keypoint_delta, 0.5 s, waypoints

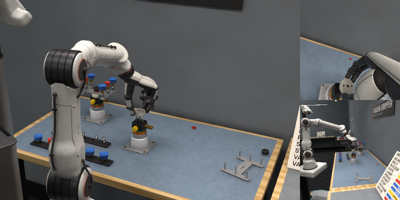R -32 742 1574, 0 100 0, 80 0 61, 42, tips 22 33 177, 33 97 178, 9 97 178, -15 61 80, -31 59 72. Camera 917, 1 41 91, 100 -1 0

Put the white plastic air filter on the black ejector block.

R501504500512500509489499491t501512498i499494499m500495498r500500500l501500500
